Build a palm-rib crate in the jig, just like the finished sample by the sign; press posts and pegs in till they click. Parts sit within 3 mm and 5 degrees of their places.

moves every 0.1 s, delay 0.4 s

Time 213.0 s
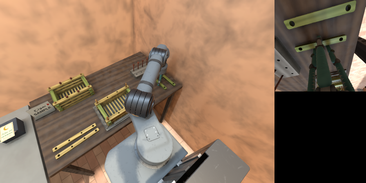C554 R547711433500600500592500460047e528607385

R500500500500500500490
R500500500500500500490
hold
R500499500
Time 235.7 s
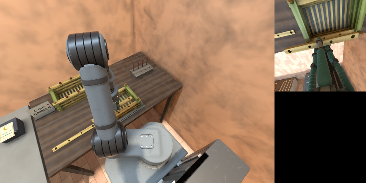C554 R466675347499600500539500592035e470550318

hold
hold
hold
hold
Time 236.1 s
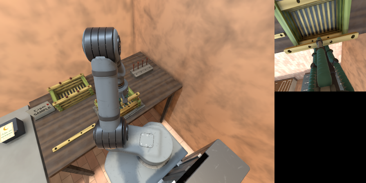C554 R477676355500600500540500592035e477550326

R504502495
R508504490
R506506492
R502508497
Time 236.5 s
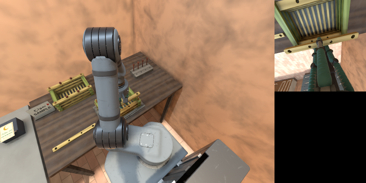C554 R477676356500600500539500592035e478551326

R500510500
R500510501
R500513500
R500515500
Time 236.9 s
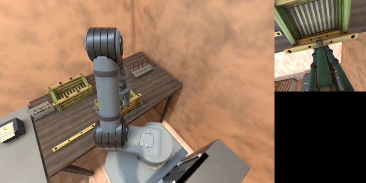C554 R479678353500600500540500592035e479551327

R500513500
R500508500
hold
R500501500
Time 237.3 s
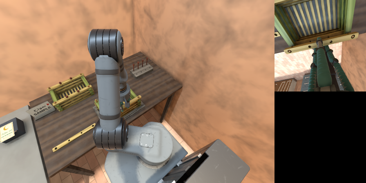C554 R479683353500600500540500592035e479554331

hold
hold
R500500500
hold
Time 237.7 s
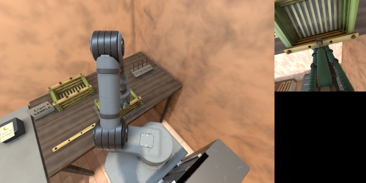C554 R479686353500600500540500592035e479556333

hold
hold
R500500500500500500515
R500500500500500500512
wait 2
R500497500
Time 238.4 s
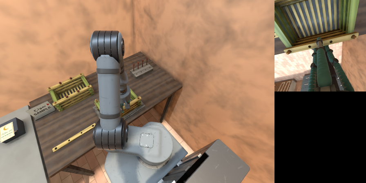C554 R479686353500600500540500592036e479557333

R500490500
R497479499
R490467495
R480467489
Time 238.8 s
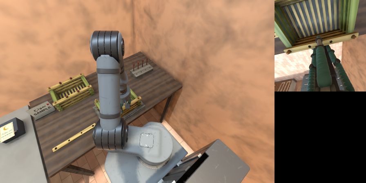C554 R479686353500600500540500592047e479557333

R465483481
R454500476
R450507474
R450508474
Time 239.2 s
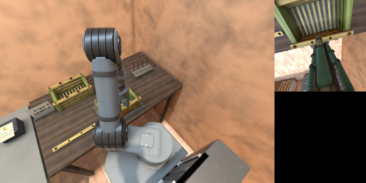C554 R477675352500600501540499592047e478551326

R450508474
R450508474500501501500
R450508474
R450508474
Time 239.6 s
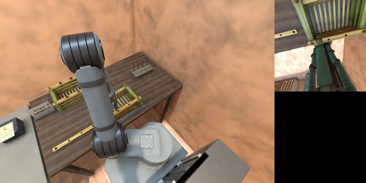C554 R458675342501600500540500592047e468549315

R450508474
R450508474
R450508474
R450509475
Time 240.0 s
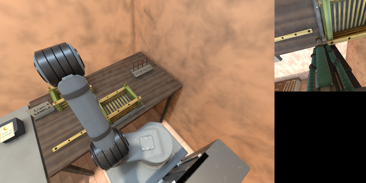C554 R437678330501600500541499591047e455552308

R451512475e473520481
R458520478
R473532486
R486538494
